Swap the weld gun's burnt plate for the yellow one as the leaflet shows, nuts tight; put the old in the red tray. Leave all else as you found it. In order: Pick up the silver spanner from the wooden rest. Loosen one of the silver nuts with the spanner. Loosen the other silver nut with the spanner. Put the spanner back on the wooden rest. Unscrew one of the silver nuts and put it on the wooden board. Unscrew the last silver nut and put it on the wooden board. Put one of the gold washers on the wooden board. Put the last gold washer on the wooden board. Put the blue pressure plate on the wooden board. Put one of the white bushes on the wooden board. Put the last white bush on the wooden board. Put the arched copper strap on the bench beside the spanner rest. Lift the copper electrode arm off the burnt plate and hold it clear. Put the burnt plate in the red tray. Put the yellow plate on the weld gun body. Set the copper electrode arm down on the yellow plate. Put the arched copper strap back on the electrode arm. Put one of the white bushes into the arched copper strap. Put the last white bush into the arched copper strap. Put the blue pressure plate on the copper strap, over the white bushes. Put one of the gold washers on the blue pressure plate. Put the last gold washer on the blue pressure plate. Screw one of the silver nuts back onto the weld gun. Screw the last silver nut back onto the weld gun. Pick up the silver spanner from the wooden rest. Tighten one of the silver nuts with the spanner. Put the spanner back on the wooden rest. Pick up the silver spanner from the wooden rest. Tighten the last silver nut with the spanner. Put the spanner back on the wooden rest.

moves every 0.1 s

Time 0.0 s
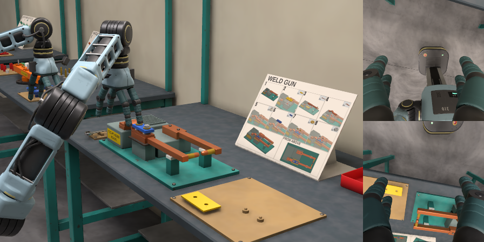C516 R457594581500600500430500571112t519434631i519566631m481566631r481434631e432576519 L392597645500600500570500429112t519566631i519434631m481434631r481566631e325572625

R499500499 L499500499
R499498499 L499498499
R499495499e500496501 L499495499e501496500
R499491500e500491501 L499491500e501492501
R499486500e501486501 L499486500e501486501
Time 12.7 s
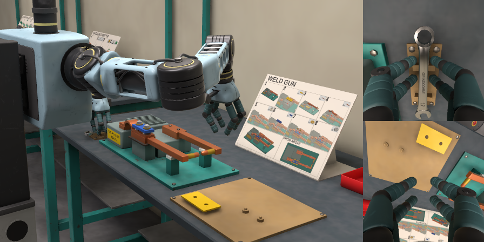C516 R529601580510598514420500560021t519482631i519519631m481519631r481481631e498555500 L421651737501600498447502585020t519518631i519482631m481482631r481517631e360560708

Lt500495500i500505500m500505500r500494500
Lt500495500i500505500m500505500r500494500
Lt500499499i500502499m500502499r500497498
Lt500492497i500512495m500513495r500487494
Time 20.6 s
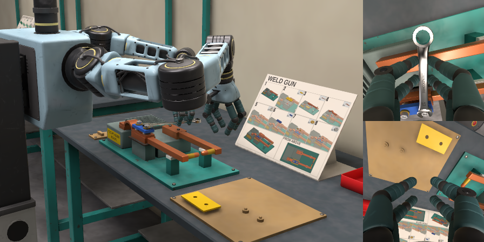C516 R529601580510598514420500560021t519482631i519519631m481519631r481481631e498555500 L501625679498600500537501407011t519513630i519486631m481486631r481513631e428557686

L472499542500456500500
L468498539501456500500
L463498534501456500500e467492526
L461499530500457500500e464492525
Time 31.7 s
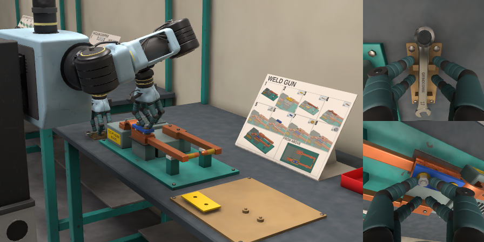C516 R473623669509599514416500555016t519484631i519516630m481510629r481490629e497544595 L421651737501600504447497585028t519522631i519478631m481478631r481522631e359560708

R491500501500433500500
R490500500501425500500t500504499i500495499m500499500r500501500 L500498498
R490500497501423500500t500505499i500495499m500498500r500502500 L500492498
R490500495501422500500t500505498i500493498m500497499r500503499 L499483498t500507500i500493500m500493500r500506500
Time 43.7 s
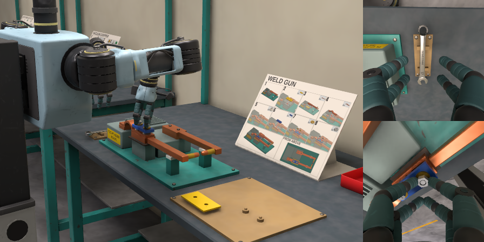C516 R467623666483598500499500400013t519485630i519514630m481507627r481493628e500556594 L421623737501600504447497585049t519533631i519468631m481468631r481533631e351554705

R502499488501422500500
R504499489501422500500
R506499491500422500500
R507499492500422499500
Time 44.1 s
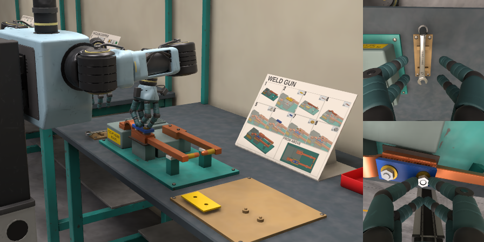C516 R469623663489599487577500436013t519485630i519514630m481507627r481493628e497558597 L421623737501600504447497585049t519533631i519468631m481468631r481533631e351554705

R509499495500422499500
R509499497500422499500
R510499499500422500500
R509499501500422500500
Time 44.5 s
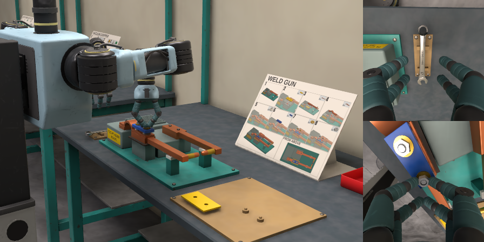C516 R472623662503599483598500519013t519486630i519515630m481507627r481493628e495557599 L421623737501600504447497585049t519533631i519468631m481468631r481533631e351554705

R508499503500421500500
R507499505500421499500
R505499506500421499500
R503499507500426499500t500506498i500487495
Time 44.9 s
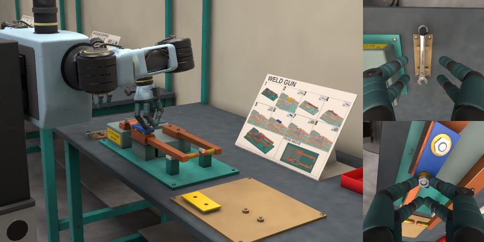C516 R475623664515599492546500589013t519486630i519515630m481507627r481493628e496555598 L421623737501600504447497585049t519533631i519468631m481468631r481533631e351554705

R502499505500447500500
R501499502500470500500
hold
Rt500505499i500489496m500499500r500501500
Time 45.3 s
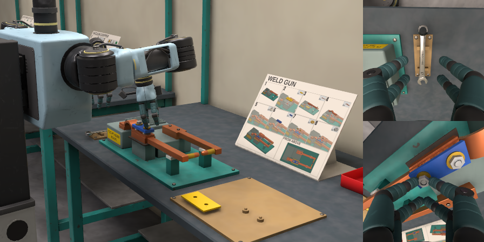C516 R475623666517599499501500600013t519486630i519515630m481507627r481493628e497555597 L421623737501600504447497585049t519533631i519468631m481468631r481533631e351554705

Rt500502500i500493498m500503501r500497501
Rt500503499i501492497m500501500r500499500
R499500496501514500500t500502499i500496499
R499500493501537500500t500500499i500499500m500499500r500501500e495500505
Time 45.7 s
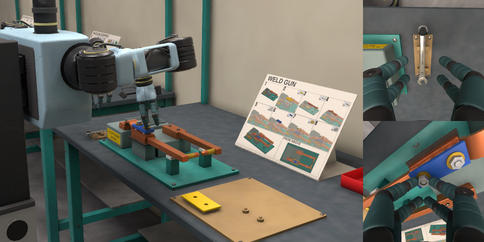C516 R475623666517598499503500600014t519485630i519515631m481508628r481492628e497555597 L421623737501600504447497585049t519533631i519468631m481468631r481533631e351554705

R497500490501559500500t500498500i500502500m500501500r500499500e493500507
R496499490500572500500t500497500i500503500m500502500r500498500
R494499490500576500500t500498500
R492499492500577500500
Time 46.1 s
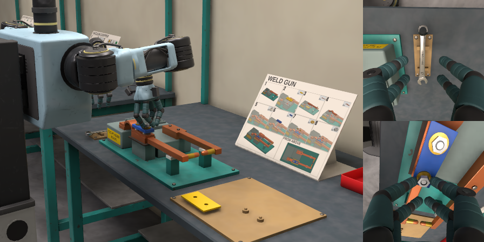C516 R474623663512599488569500572019t519483630i519518631m481509628r481491628e495555599 L421623737501600504447497585049t519533631i519468631m481468631r481533631e351554705

R491500493500578500500
R490500496500578500500i500499500m500504501r500496501
R490500498500578500500t500499501m500506502r500494502
R489499500500578500500i500500501m500507503r500493503
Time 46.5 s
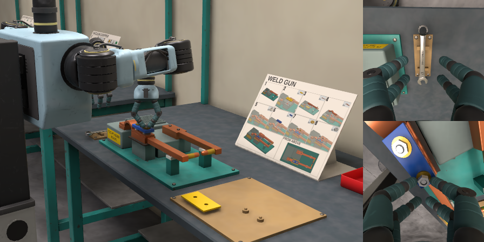C516 R471623662499599483600500492019t519483630i519518631m481512628r481488629e496557599 L421623737501600504447497585049t519533631i519468631m481468631r481533631e351554705

R490499502500578501500i500501500m500506502r500494502
R492499504500578501500
R493499506500578501500
R495499507500578500500
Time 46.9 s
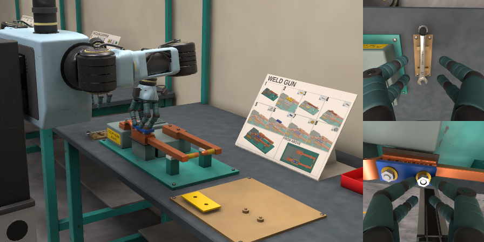C516 R468623663486599491556500417021t519482631i519519631m481518630r481482631e499558596 L421623737501600504447497585049t519533631i519468631m481468631r481533631e351554705

R497499508500578500500e508493491
R500499509500578500500r500499500e507491492
R502499509500578501500e505488494
R504499508501578501500
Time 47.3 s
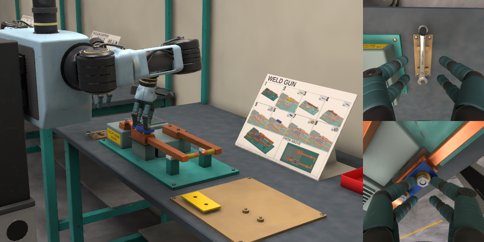C516 R467623667484599505470500405021t519482631i519519631m481518630r481482631e501555593 L421623737501600504447497585049t519533631i519468631m481468631r481533631e351554705

R505500506501577501500
R507499505500577501500t500499500
R508499503500578501500
R510499502500578501500
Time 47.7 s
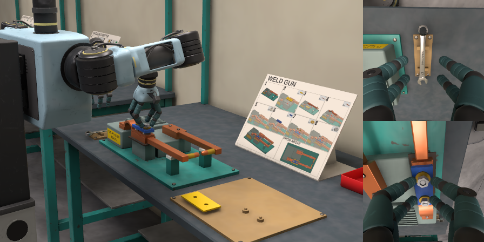C516 R469623670494598516407500463022t519481631i519519631m481518630r481481631e501550592 L421623737501600504447497585049t519533631i519468631m481468631r481533631e351554705

R510499499500578500500t500502500i500498500m500499500r500501500
R510499497500578500500t500505498i500493498m500494498r500506498
R507499496500551500500t500501500i500499500m500500501r500501500
R500499499501504500500t500504499i500495499m500495499r500505499
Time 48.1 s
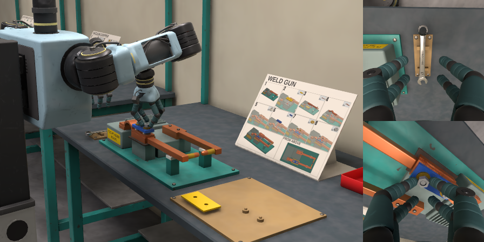C516 R473623670508599515410500544016t519484630i519516630m481515630r481484630e499546594 L421623737501600504447497585049t519533631i519468631m481468631r481533631e351554705

R495499500501460500500t500506498i500491497m500492497r500508497
R491500500500434500500t500508497i500488496m500489496r500511496
R490499498500425500500
R490499496500423500500t500507498i500489496
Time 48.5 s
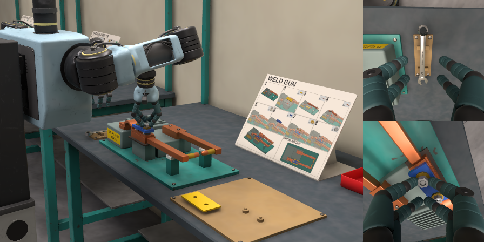C516 R471623670498599517401500489014t519485630i519515630m481507627r481493627e501549592 L421623737501600504447497585049t519533631i519468631m481468631r481533631e351554705

R490499494501422500500i500489496m500497499
R491499492501422500500t500508498r500503500
R493499491501422500500
R495500489501422500500
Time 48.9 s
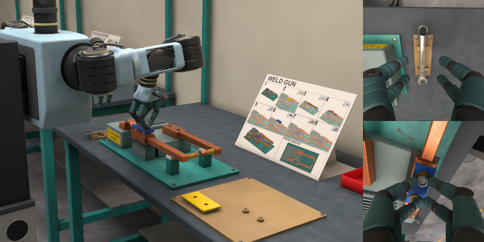C516 R468623668486599509446500416013t519485630i519514630m481507627r481493628e502554592 L421623737501600504447497585049t519533631i519468631m481468631r481533631e351554705

R497500489500422500500
R499500488500422500500
R501499488500422500500
R503499489500422500500
